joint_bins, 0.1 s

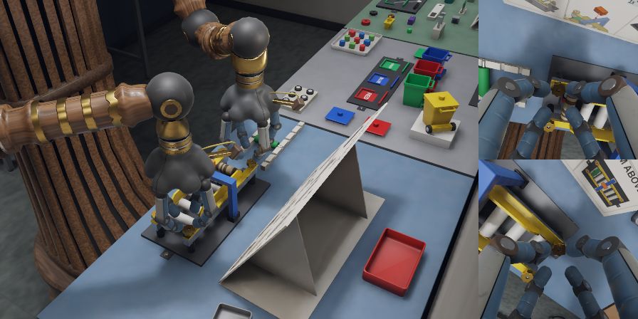R joints 49 53 -91 100 52 -95 133, 643 -193 116, 0 0 -100, 12 -99 0, 36, tips 0 -28 178, 28 0 178, 0 28 178, -28 0 178. L joints 16 22 -44 101 17 -115 -172, 615 61 116, 1 0 -100, 90 -43 1, 37, tips 0 28 179, 28 0 179, 0 -28 179, -28 0 179. Torso joints 483. Base. Camera 1177 -650 827, -50 59 -63, 78 63 -3

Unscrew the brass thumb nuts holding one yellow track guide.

132 126 125 133 126 127 131 47 128 128 128 128 128 128 128 128 128 128 128 128 136 129 117 131 132 127 131 48 128 128 128 128 128 128 128 128 128 128 128 128 128 133 125 129
